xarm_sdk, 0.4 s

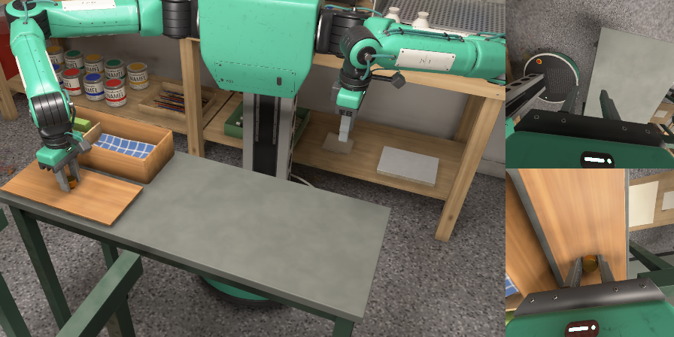R 577 -363 34, 0 0 -100, 99 -15 0, 31. L 400 281 184, 1 0 -100, 99 -14 1, 41. Base. Camera 1366 280 831, -76 -17 -63, -24 97 2
right.set_servo_cartesian([577.0, -363.4, 34.1, 179.9, 0.0, 81.6])
right.set_gripper_position(239)
left.set_servo_cartesian([399.7, 281.0, 184.4, 179.6, -0.1, 82.2])
left.set_gripper_position(318)
base.move(0.0, 0.0, 0.0)

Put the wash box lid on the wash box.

right.set_servo_cartesian([577.2, -363.3, 41.1, 179.9, 0.0, 81.5])
right.set_gripper_position(123)
left.set_servo_cartesian([399.7, 280.9, 184.4, 179.6, 0.0, 82.2])
base.move(0.0, 0.1, 0.0)
